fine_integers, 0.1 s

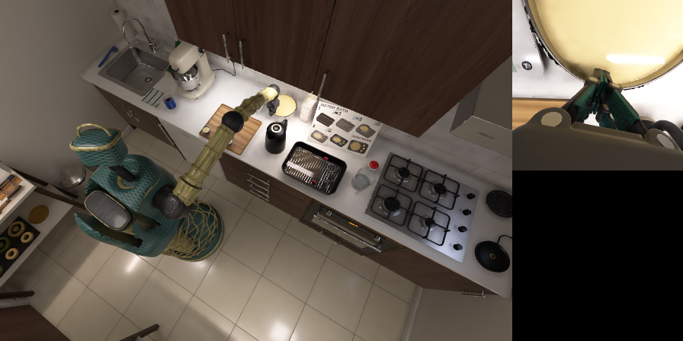R 1005 -233 73, 1 0 -100, -20 -98 0, 0. Base. Camera 48 -779 1544, 31 24 -92, 55 -83 -3
100538,-23323,7271,31259,-3112,119,0,0,0,0

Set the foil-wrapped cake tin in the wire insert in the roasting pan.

100549,-23352,7141,31259,-3113,113,0,3,2,-3
